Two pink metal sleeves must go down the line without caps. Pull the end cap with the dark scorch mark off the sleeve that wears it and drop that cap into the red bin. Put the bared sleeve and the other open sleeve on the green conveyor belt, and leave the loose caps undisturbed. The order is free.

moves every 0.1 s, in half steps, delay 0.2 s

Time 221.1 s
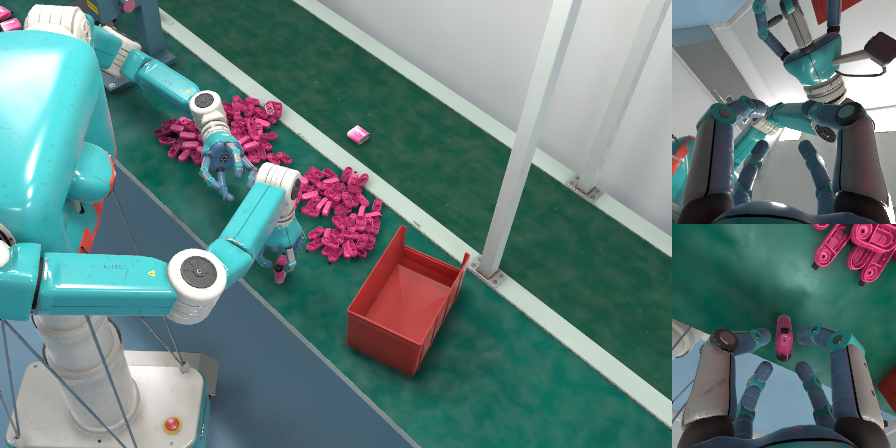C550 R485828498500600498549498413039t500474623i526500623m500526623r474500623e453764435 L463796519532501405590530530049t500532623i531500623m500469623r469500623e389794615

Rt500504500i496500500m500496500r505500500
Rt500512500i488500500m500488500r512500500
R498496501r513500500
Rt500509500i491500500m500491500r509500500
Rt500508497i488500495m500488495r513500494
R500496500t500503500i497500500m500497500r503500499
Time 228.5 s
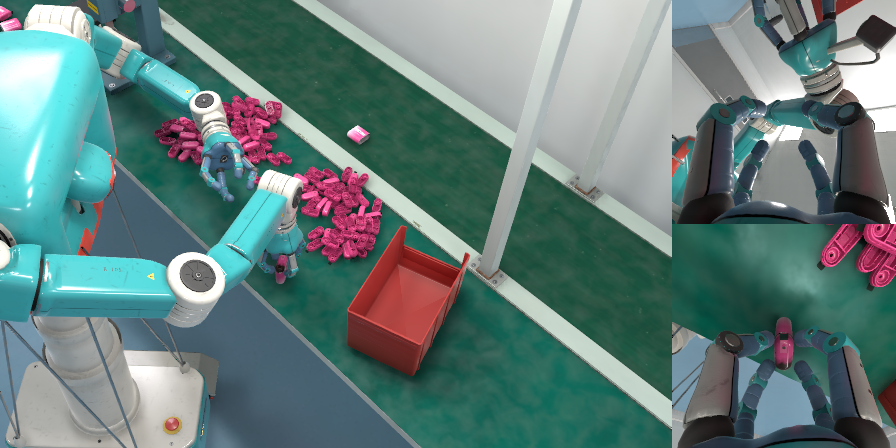C550 R485832497500600498553499415032t500479623i522500623m500524623r478500623e452766435 L463796519532501405590531530049t500532623i531500623m500469623r469500623e389794615

Rt500499500i500500499m500496501r505500500
R500498500t500501499i497500499m500500501r502500499
R500498500t500513494i481500491m500484493r517500491
Rt500524487i467500480m500471481r530500480
Ri468500479m500470480r530500480
Rt500521487i468500479
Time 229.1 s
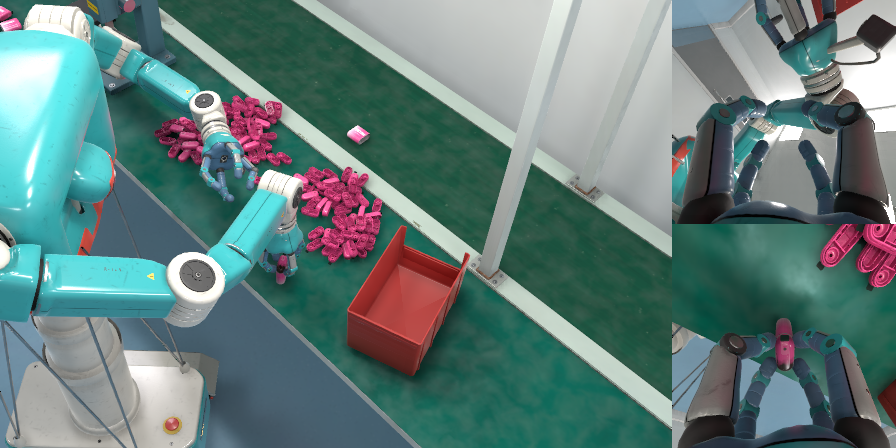C550 R485832497500600498553499415025t500482623i519500623m500520624r482500623e452766436 L463796519532501405590530530049t500532623i531500623m500469623r469500623e389794615

Rt500521487i467500478m500470480r529500480
Rt500521486i467500477m500470479
R498492499t500522486i466500476m500469478r530500478 L500496500501500498500
R498476499i465500475m500468477r531500478 L506498500504504493500t500494499i492500498m500509498r508500498
R500458500t500523485i464500474r531500477 L514500502506508485500t500498500i498500500m500502500r501500500
R499450498509498498500i464500473m501467476r532500476 L522502502510512478500t500492498i489500497m500511497r511500497
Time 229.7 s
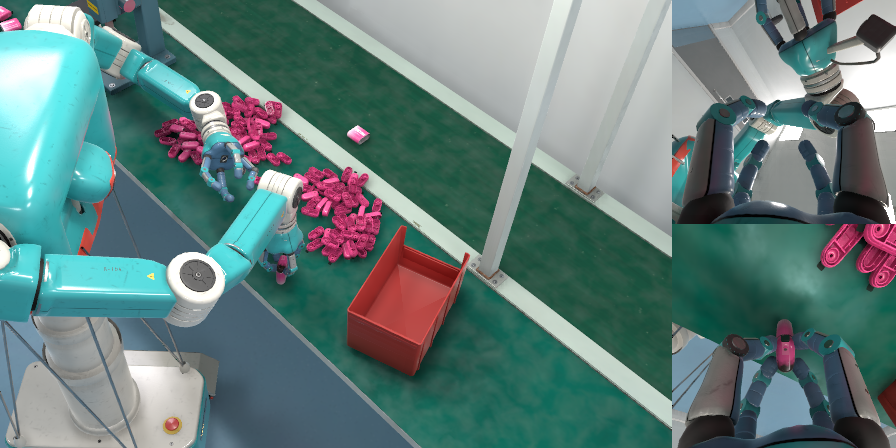C550 R485832497500600498553499415022t500484622i519500623m500519622r484500622e452766435 L463796519532501405590530530049t500532623i531500623m500469623r469500623e389794615

R497454495519498497500t500524484i463500472m501466475 L529504502512514472500t500501501i502500501m500498501r498500501
R496462493528498497500r533500475 L533506501514516471500t500502501m500497501
R497466495532498496500m501466474e501508434 L533506501514516471500
R495470495534498497500e496512431 L532504503515516469500
R496474493536498497500 L531504502515516469500
